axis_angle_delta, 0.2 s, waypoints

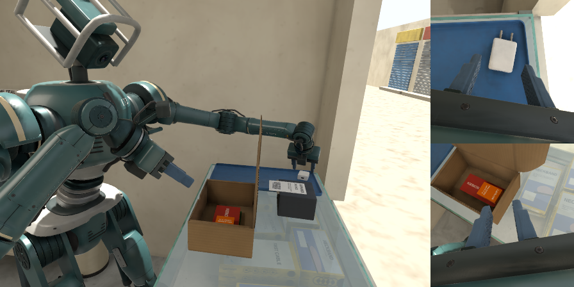R 403 -54 230, 37 65 -67, 87 -50 0, 30. L 528 581 60, -3 57 -82, 100 6 0, 58. Base. Camera 710 -472 466, -46 83 -30, 87 49 3

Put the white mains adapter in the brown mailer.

right position: 0.0 0.0 0.0
left position: -0.2 2.1 -2.9; rotation: -0.01 -0.04 -1.00 1.5; gripper: 5.7
base: -0.1 0.0 0.0
